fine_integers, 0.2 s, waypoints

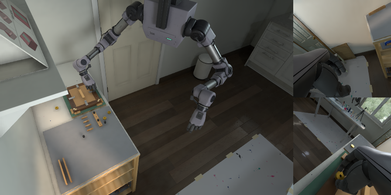R 356 -419 63, 0 2 -100, 28 96 2, 17, tips 14 31 124, 22 63 125, 5 62 125, -11 40 62, -27 38 56. L 402 401 202, 1 -1 -100, -100 1 -1, 34, tips 15 -23 124, 23 -71 125, 5 -71 125, -11 -40 66, -27 -38 60. Base. Camera 1126 388 1142, -63 -26 -73, -46 88 8
35620,-41868,6327,-4435,-31039,-352,1721,1430,3056,12401,2192,6345,12543,500,6209,12523,-1140,4024,6207,-2713,3774,5610,40176,40127,20213,22126,-22265,157,3365,1515,-2257,12399,2265,-7119,12524,500,-7126,12510,-1135,-4042,6553,-2710,-3791,5984,0,0,0

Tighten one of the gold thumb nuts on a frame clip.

35522,-41813,6227,-11859,-29165,-434,204,1636,3995,12105,2089,5722,12349,500,5610,12324,-1140,4024,5907,-2714,3774,5410,40180,40118,20217,22140,-22271,136,3402,1509,-2267,12399,2275,-7133,12527,500,-7114,12425,-1143,-4040,6562,-2722,-3809,5931,2,10,2
